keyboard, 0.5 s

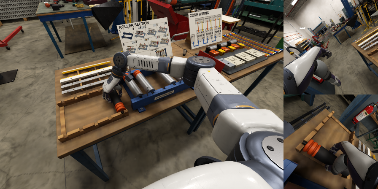R -146 501 452, 12 99 6, -88 14 -45, 41, tips 15 20 124, 23 76 125, 6 76 125, -10 40 60, -21 40 54. L -530 165 89, -19 91 38, 41 42 -81, 96, tips 15 12 123, 21 -106 124, 4 -106 125, -13 -107 122, -28 -104 102. Base. Camera 539, 0 72 69, 100 0 0

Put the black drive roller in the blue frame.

R> a2 r17 x15 ring -1 2 -2 little 0 1 -2
